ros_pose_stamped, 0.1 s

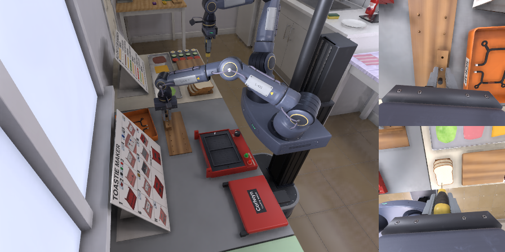R 320 -354 1110, 0 0 -100, 0 -100 0, 29. L 597 -95 874, 0 0 -100, 100 0 0, 18. Base. Camera 662 840 1691, -14 -71 -69, -98 20 -1
right_pose: {position: {x: 0.3195, y: -0.3539, z: 1.1100}, orientation: {x: -1.000, y: 0.001, z: -0.001, w: 0.000}}
right_gripper: {position: 0.0292}
left_pose: {position: {x: 0.5972, y: -0.0951, z: 0.8740}, orientation: {x: -0.707, y: -0.707, z: -0.002, w: 0.001}}
left_gripper: {position: 0.0181}
base: {forward: 0.0000, left: 0.0000, turn_left: 0.000}

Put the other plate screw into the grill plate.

right_pose: {position: {x: 0.3198, y: -0.3539, z: 1.1101}, orientation: {x: -1.000, y: 0.001, z: -0.001, w: 0.000}}
right_gripper: {position: 0.0003}
left_pose: {position: {x: 0.5972, y: -0.0959, z: 0.8711}, orientation: {x: -0.704, y: -0.710, z: 0.001, w: -0.001}}
base: {forward: -0.0001, left: -0.0001, turn_left: 0.000}
